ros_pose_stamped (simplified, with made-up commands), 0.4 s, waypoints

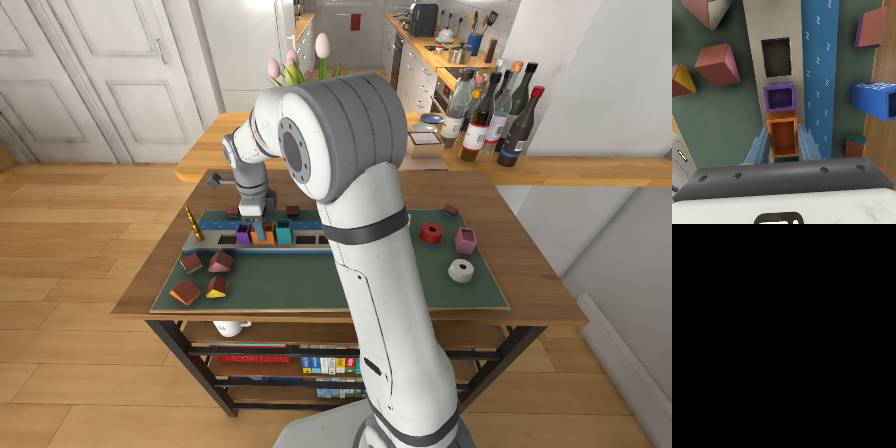R 559 170 61, 0 0 -100, 97 -26 0, 35. Base. Head -15 42. Camera 4 128 553, 72 -19 -67, -26 -97 0
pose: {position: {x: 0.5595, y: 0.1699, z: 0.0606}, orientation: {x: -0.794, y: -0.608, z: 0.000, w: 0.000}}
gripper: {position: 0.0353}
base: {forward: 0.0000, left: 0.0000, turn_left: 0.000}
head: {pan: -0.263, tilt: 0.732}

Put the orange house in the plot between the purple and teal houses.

pose: {position: {x: 0.5595, y: 0.1699, z: 0.0604}, orientation: {x: -0.794, y: -0.608, z: 0.000, w: -0.001}}
gripper: {position: 0.0472}
base: {forward: 0.0001, left: 0.0000, turn_left: 0.000}
